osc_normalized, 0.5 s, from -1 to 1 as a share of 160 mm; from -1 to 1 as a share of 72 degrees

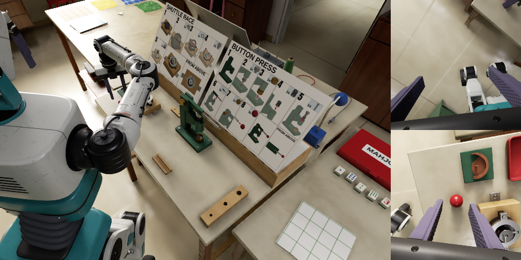R 563 -27 64, -1 0 -100, 46 -89 0, 52. L 379 225 343, 0 0 -100, 0 -100 0, 128. Base. Camera -284 -491 833, 65 8 -75, 12 -99 0

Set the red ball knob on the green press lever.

[-0.003, -0.003, -0.041, 0.000, 0.000, 0.000, 0.19, 0.000, 0.000, 0.000, 0.000, 0.000, 0.000, -1.00, 0.000, 0.000, 0.000]
